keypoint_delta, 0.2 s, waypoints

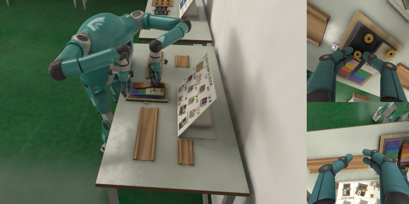R -136 815 1059, 1 100 0, 11 0 99, 23, tips 0 -21 145, 12 19 146, -12 20 147. L 19 898 1279, 0 100 0, 43 0 -90, 22, tips 0 20 145, 12 -19 146, -12 -19 147. Base. Camera 1813, 1 64 77, 100 -1 0

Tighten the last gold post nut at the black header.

R500500500500500496501500505t500500500i500501500m500500500 L501501500518499509482499492t500499500i500501500m500500500 B500500500
